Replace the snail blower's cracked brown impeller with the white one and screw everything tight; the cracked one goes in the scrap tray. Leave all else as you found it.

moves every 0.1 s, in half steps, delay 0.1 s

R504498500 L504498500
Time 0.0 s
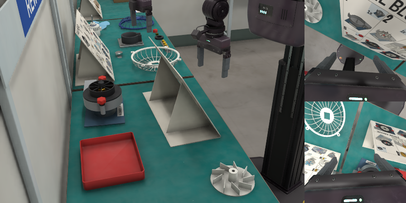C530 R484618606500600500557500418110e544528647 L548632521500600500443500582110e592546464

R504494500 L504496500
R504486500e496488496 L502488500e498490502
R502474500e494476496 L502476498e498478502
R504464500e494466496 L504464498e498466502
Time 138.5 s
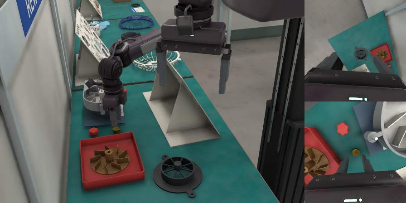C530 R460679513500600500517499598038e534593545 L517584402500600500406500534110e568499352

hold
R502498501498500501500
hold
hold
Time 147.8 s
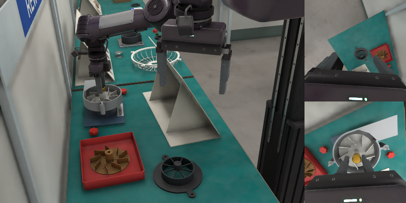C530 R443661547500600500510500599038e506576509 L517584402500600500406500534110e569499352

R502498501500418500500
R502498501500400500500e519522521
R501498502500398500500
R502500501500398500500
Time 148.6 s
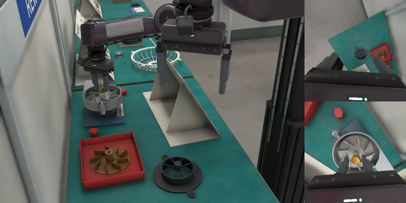C530 R443661548500600500404500527038e515585518 L517584402500600500406500534110e569499352

R502500501498398501500
R502500501498396501500
R502498501498398501500
R502500501500398500500
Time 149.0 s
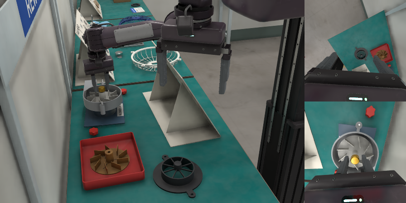C530 R443661548501600500413500451038e522590525 L517584402500600500406500534110e569499352

R502500501501398502500
R502498501499398502500
R501498502498398501500
R501498502500398500500
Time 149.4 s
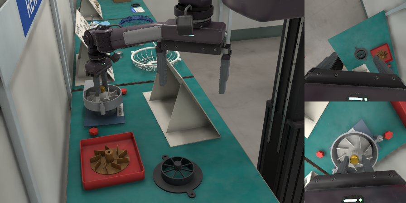C530 R443661548500600500473500404038e528593529 L517584402500600500406500534110e568499352

R502498499500398500500
R500498500498398501500
R502500499498398501500
R502500499498400501500
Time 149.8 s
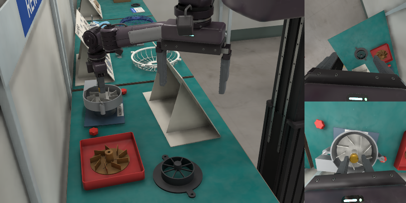C530 R443661547501600500549500413038e531594533 L517584402500600500406500534110e568499352

R502500501500400500500
R502498501501398502500
R502498499498398501500
R504498499498398501500
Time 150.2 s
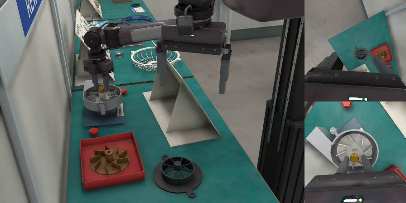C530 R443661547500600501596500473038e532594536 L517584402500600500406500534110e568499352

R502496501498398501500
R502498501500398500500
R500498500500398500500e486494515
R500498500498398501500
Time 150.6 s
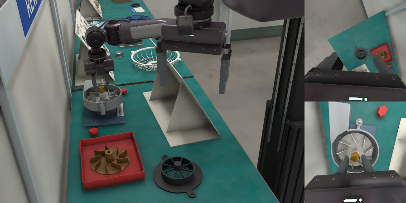C530 R444661547500600501587499549038e531593539 L517584402500600500406500534110e568499352

R500498500498398501500
R502498501500398500500
R504498499500406500500
R502498499498442501500
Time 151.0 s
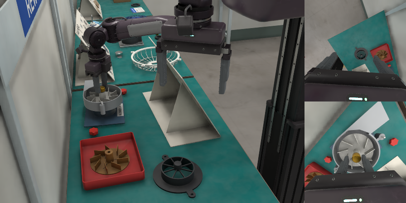C530 R443661547500600501527499596038e527591545 L517584402500600500406500534110e568499352

R502498499498480501500
hold
R502498501500502500462
R502498501
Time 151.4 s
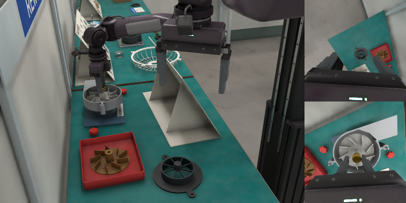C530 R443661547500600500510500599038e527590545 L517584402500600500406500534110e568499352

hold
R502498499
hold
hold
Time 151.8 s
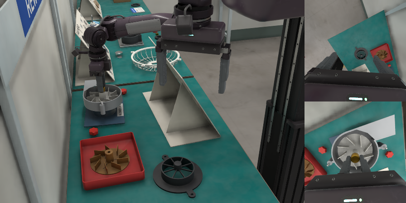C530 R444661548500600501511499599026e527590546 L517584402500600500406500535110e568499352

hold
hold
hold
R502498493498542501500
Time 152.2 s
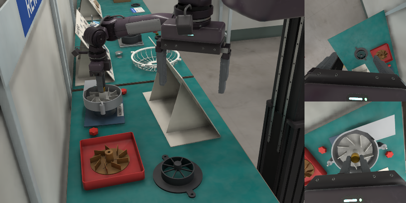C530 R444661548500600501511499599026e527590546 L517584402500600500406500534110e568499352

R500498494498586501500
R500498494498604501500
R500498494498604501500
R500498494500604500500
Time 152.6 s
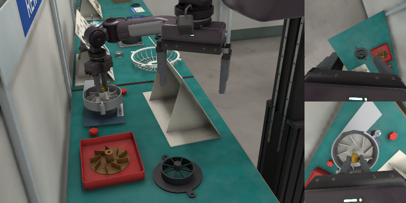C530 R443661548500600500573499569026e530592541 L517584402500600500406500534110e568499352

R500500494498606501500
R500500494498604501500
R500500494500604500500
R500500494500604500500
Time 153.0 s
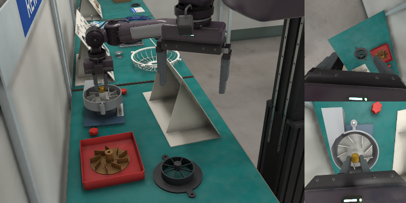C530 R443661548501600500600499497026e532593537 L517584402500600500406500534110e568499352

R502500493498604501500
R502500493499604502500
R502500493500606500500
R502500493500606500500e487496477
